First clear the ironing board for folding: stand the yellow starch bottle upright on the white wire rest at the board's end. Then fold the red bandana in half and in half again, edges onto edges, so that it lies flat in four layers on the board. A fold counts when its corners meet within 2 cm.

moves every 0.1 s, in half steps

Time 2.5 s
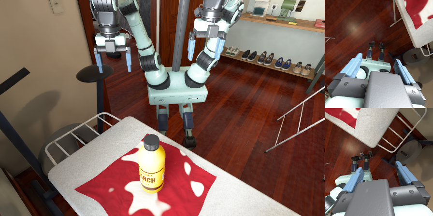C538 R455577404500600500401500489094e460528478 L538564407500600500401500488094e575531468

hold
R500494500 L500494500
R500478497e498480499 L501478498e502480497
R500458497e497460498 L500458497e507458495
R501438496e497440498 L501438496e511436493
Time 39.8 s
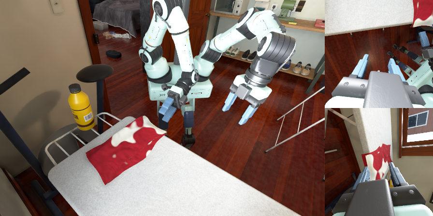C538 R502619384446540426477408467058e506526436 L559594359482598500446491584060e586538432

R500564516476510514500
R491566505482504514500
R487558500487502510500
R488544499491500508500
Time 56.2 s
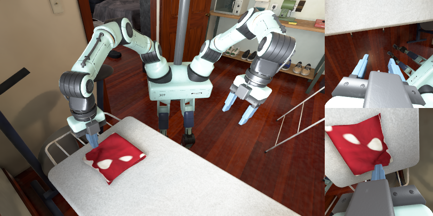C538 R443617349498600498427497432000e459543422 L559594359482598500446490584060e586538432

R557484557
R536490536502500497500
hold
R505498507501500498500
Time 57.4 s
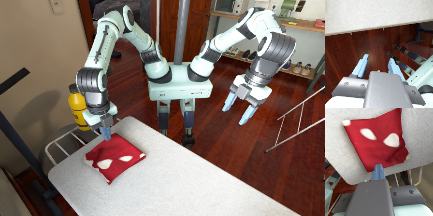C538 R451620356500600500426500432000e460537427 L559594359482598500446491584060e586538432

R497552500
R500542500
R502532501
R502518504
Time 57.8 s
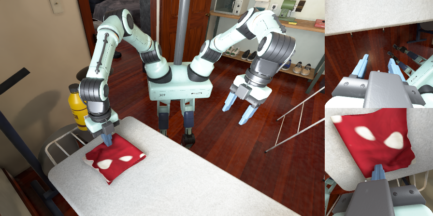C538 R450627356500600500426500433000e459539425 L559594359482598500446491584060e586538432

R502508507
R503502510
R505500514
R505500514
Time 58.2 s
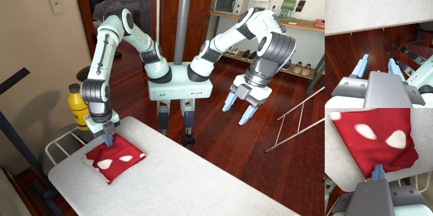C538 R451628358500600500426500432000e459539426 L559594359482598500446490584060e586538432

R504500511
hold
hold
hold
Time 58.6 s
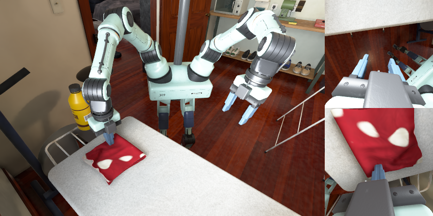C538 R451628359500600500426500432000e459538426 L559594359482598500446490584060e586538432

hold
R502502501
R500506500
hold
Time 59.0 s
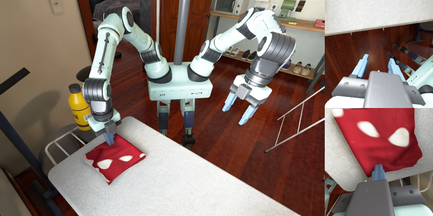C538 R451629359500600500426500432000e459538426 L559594359482598500446490584060e586538432

R500506500
R502506504
R504506508
R504504511
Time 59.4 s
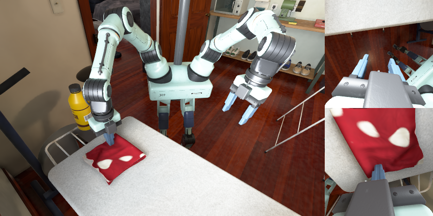C538 R451629359500600499426500433000e459538426 L559594359482598500446491584060e586538432

R505504514
hold
hold
hold
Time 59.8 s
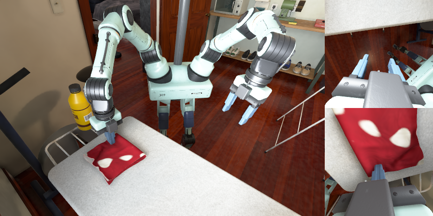C538 R452629361500600499426500433000e459536427 L559594359482598500446490584060e586538432

R502504504
hold
hold
R500494503
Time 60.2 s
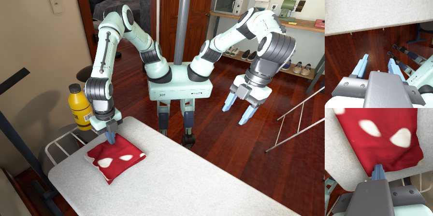C538 R452629361500600499426500433000e459536428 L559594359482598500446490584060e586538432

R500482503
R502464501
R502446497
R506432492
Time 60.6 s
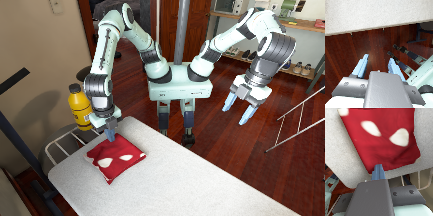C538 R452625361500600500426500433000e459535429 L559594359482598500446491584060e586538432

R511426486
R516432482
R516444482
R511464489
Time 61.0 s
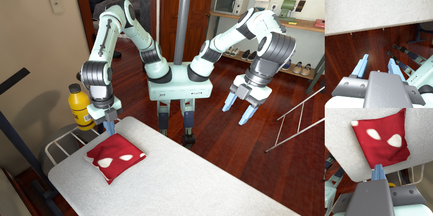C538 R454614359500600500426500432000e461533430 L559594359482598500446490584060e586538432

hold
hold
R500498500
hold
